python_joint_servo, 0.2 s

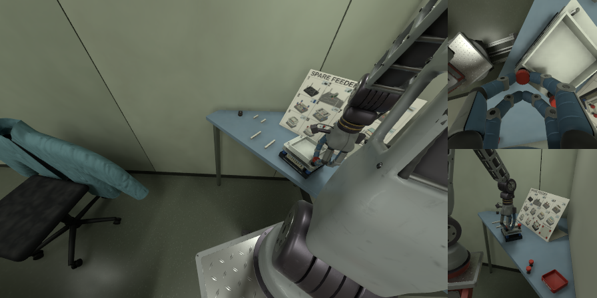R joints 51 9 136 0 35 -16, 522 -275 111, 0 0 -100, 81 -58 0, 18, tips 18 -16 146, 18 18 146, -18 5 145, -18 -5 145. Torso joints 355. Base. Camera 307 166 527, 66 -21 -73, -30 -95 0
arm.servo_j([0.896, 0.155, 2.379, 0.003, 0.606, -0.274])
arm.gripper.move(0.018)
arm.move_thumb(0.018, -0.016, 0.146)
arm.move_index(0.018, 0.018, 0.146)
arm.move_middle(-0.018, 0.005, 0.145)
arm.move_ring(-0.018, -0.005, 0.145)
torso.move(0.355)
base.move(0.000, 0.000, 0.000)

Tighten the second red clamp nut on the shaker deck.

arm.servo_j([0.899, 0.136, 2.402, 0.003, 0.602, 0.194])
arm.gripper.move(0.003)
arm.move_thumb(0.018, 0.006, 0.135)
arm.move_index(0.018, -0.013, 0.130)
arm.move_middle(-0.018, -0.023, 0.127)
arm.move_ring(-0.018, 0.024, 0.127)
